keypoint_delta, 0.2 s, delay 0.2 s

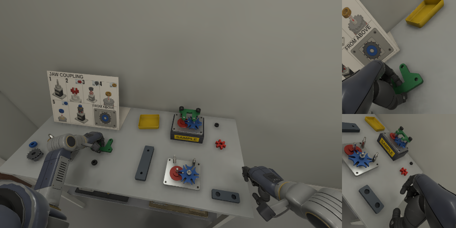R 271 542 170, 0 100 0, -18 0 98, 21, tips 16 21 107, 17 72 108, 6 44 74, -10 40 66, -21 39 60. L -363 669 407, 0 100 0, -16 0 -99, 9, tips 15 -28 124, 16 -61 126, 6 -44 72, -10 -40 63, -21 -39 57. Base. Camera 684, 0 72 70, 100 0 0

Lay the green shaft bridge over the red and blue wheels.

R500500500501500495499500504t500500501i500500500m500500500r500500500l500500500 L501491500501499507499500489t502481494i503518494m500500494r500499495l501500497
